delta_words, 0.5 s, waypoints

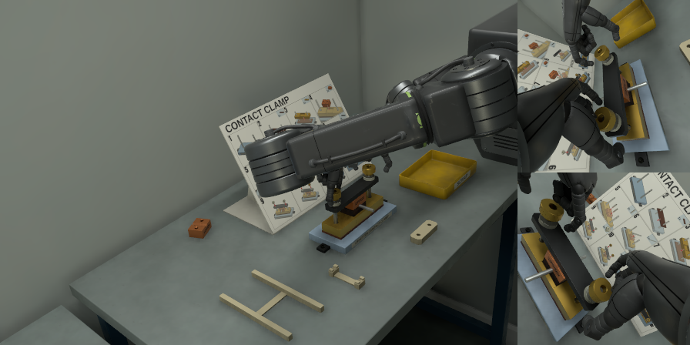R 197 704 1255, 5 100 -2, -93 5 36, 42, tips 13 1 101, 13 75 99, 5 36 62, -8 34 55, -18 33 50. L 97 705 1149, -3 100 -6, -33 -7 -94, 43, tips 13 -1 100, 13 -76 101, 5 -37 62, -8 -34 56, -18 -33 50. Base. Camera 832, -5 48 88, 99 11 0

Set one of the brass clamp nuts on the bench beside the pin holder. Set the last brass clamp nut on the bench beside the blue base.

R left 2 down 6 away 1 tipnear 2 cw 12 tipright 4 close 12t500508490i500491492m500500500r500500500l500500499 L left 2 down 5 away 6 tipnear 3 cw 58 tipleft 3 close 13t500490490i500509490m500500500r500500500l500499500 B500500500
